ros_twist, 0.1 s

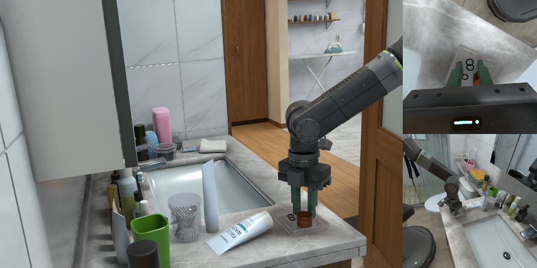R 185 -497 20, 0 0 -100, 24 97 0, 28. Camera 985 -260 440, -82 -52 -26, -52 85 -8

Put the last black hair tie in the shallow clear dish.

twist: {linear: {x: 0.000, y: 0.000, z: 0.000}, angular: {x: 0.00, y: 0.00, z: 0.00}}
gripper: {position: 0.030}
